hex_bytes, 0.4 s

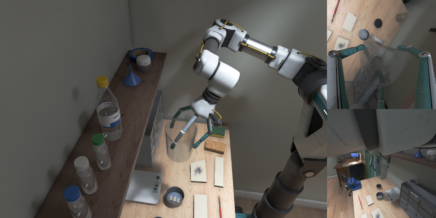R 64 678 590, -44 89 -11, -90 -43 8, 117, tips 0 -63 199, 50 32 200, -64 35 199. Base. Camera 1089, 0 66 75, 100 0 0

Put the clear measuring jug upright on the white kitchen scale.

77062EC3380180080969C800800800800800800800800800800800800
